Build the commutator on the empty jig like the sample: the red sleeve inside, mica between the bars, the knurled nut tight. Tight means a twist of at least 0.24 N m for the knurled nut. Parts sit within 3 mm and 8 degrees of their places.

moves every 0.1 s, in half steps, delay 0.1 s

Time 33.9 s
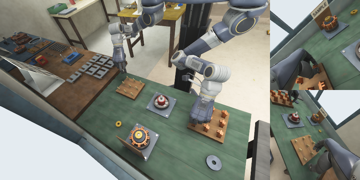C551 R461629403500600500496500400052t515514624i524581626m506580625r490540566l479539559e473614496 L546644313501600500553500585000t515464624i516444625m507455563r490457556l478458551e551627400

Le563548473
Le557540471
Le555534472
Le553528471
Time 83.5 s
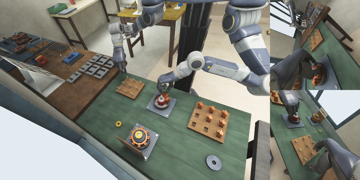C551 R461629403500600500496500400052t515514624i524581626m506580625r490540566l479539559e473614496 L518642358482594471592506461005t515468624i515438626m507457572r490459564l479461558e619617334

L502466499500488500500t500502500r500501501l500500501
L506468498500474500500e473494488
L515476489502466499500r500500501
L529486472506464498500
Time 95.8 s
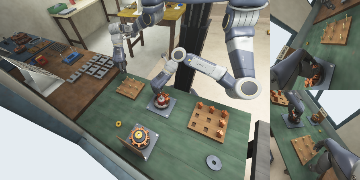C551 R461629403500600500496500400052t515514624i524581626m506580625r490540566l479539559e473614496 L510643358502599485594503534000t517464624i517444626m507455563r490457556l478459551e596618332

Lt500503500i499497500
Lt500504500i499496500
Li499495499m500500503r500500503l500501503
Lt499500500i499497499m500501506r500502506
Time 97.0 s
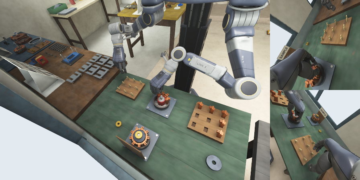C551 R461629403500600500496500400052t515514624i524581626m506580625r490540566l479539559e473614496 L510642358502599486594503534006t516468624i515438625m506457574r490460566l479461559e595617332

hold
L503482501t500502500i500498500
L504466500500496500500
L508462499500482500500
L515466494503472501500e471488497
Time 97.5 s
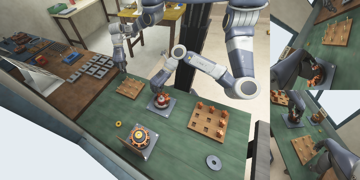C551 R461629403500600500496500400052t515514624i524581626m506580625r490540566l479539559e473614496 L510639358502599485593503536007t515469624i516438625m506456574r490459566l479461559e593616331

L528480475503474501500
L544494455503480501500
L553500447503486501500
L556500448503488501500e572506502
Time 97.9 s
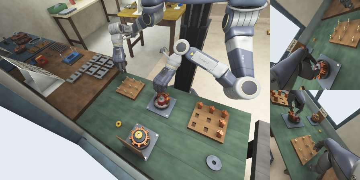C551 R461629403500600500496500400052t515514624i524581626m506580625r490540566l479539559e473614496 L515634352504599488585503552008t515470624i516437625m506456574r490459566l479461559e595616331

L555502450503486501500
L554502449503486501500
L553504447503488501500
L553504447503488501500e569506519
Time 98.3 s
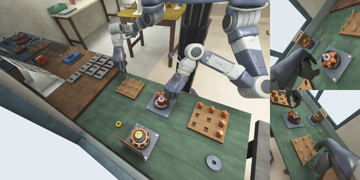C551 R461629403500600500496500400052t515514624i524581626m506580625r490540566l479539559e473614496 L527635341504599491579503561008t515470624i516437625m506456574r490459566l479461559e611618333

L555504446503488501500
L556502448503488501500
L556500448503486501500
L555500446503486501500e552500526
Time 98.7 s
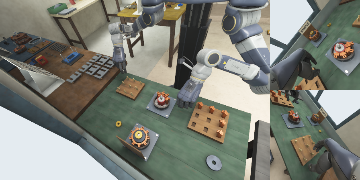C551 R461629403500600500496500400052t515514624i524581626m506580625r490540566l479539559e473614496 L539636329504600493573502568008t515470624i516437625m506456574r490459566l479461559e626620338

L554500444503488501500
L555500446503488503500
L554500449503486503500
L554500449503486501500e533496521
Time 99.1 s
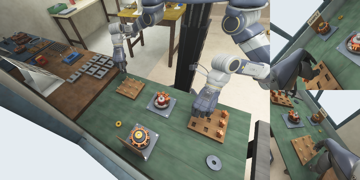C551 R461629403500600500496500400052t515514624i524581626m506580625r490540566l479539559e473614496 L551636317502600496566501575008t515470624i516437625m506456574r490459566l479461559e637621345

L552500449503488501500
L553504451503488503500
L551508452502486504500
L545512457501488502500
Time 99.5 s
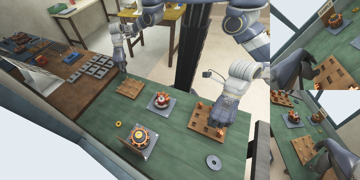C551 R461629403500600500496500400052t515514624i524581626m506581625r490540566l479539559e473614496 L563637305501600499558500581008t515470624i516437625m506456574r490459566l479461559e644621350

L528522475e512504517
L511530491500498500500
L502520499
hold
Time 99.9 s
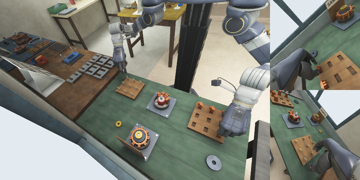C551 R461629403500600500496500400052t515514624i524581626m506580625r490540566l479539559e473614496 L569641299500600500554500584008t515470624i516437625m506456574r490459566l479461559e646622354

hold
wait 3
L499500503
hold
hold
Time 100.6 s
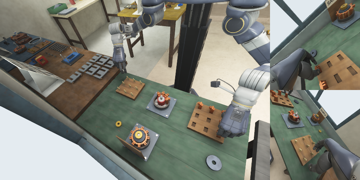C551 R461629403500600500496500400052t515514624i524581626m506580625r490540566l479539559e473614496 L569642299500600500554500584008t515470624i516437625m506456574r490459566l479461559e646623355

L501498502
hold
L503500501
L502506499
L504512498
L504514498
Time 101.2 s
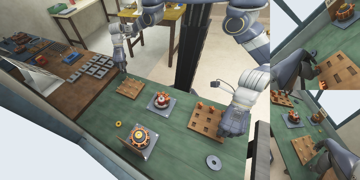C551 R461629403500600500496500400052t515514624i524581626m506581625r490540566l479539559e473614496 L569643299500600500554500584008t515470624i516437625m506456574r490459566l479461559e646623355

L503514501
L503512501
L503508501
hold
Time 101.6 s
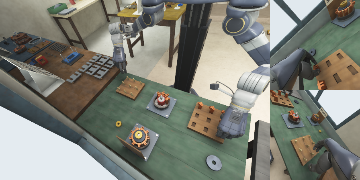C551 R461629403500600500496500400052t515514624i524581626m506580625r490540566l479539559e473614496 L569646298500600500554500584008t515470624i516437625m506456574r490459566l479461559e646625357

hold
hold
Lt499495500i500505500
hold
Lt500495500i501505500
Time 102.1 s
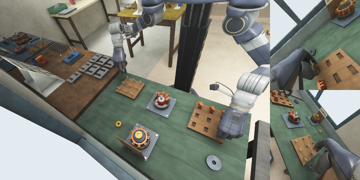C551 R461629403500600500496500400052t515514624i524581626m506580625r490540566l479539559e473614496 L569647298500600500554500584005t515468624i516439626m506456574r490459566l479461559e646625357

Lt500495500i501505500
Lt500495500i500505500
Lt500498499i500503499
Lt501493497i501507497m500500498r500500498l500500499
